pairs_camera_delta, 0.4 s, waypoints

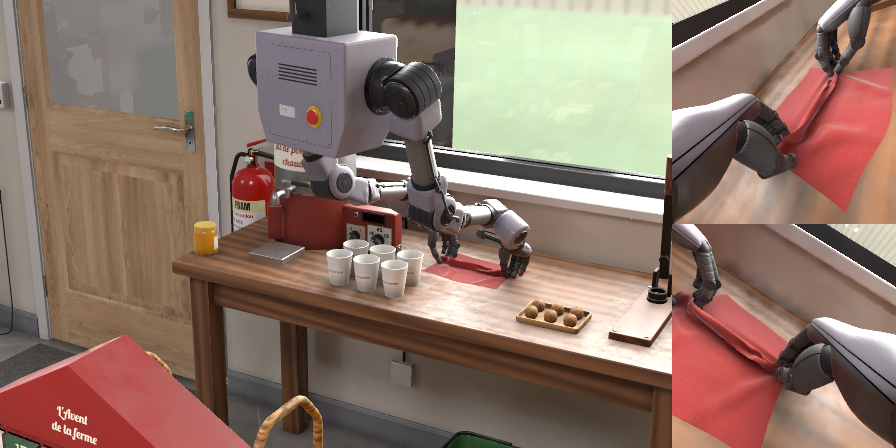R 467 135 2826, -10 86 49, 44 -40 80, 0, tips 16 46 121, 21 58 126, 5 57 126, -11 51 122, -29 51 109. L 312 99 2937, 12 98 16, -95 16 -27, 20, tips 16 -30 124, 22 -66 125, 5 -65 125, -12 -63 122, -32 -64 109. Base. Camera 1850, -1 -95 -32

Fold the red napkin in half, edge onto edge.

R: position x=-2 y=+4 z=-1 rotation rx=-0.2 ry=-0.1 rz=+0.4 thumb thumb_x=+4 thumb_y=+26 thumb_z=-14 index index_x=-2 index_y=-22 index_z=-10 middle middle_x=+0 middle_y=-12 middle_z=-5 ring ring_x=+0 ring_y=-1 ring_z=+0 little little_x=+0 little_y=+1 little_z=+0 | L: position x=+4 y=+4 z=+1 rotation rx=+0.7 ry=+0.6 rz=-1.7 grip=-20 thumb thumb_x=+3 thumb_y=-36 thumb_z=-15 index index_x=-2 index_y=+20 index_z=-7 middle middle_x=+0 middle_y=+11 middle_z=-4 ring ring_x=+0 ring_y=+5 ring_z=-1 little little_x=+1 little_y=+5 little_z=+0
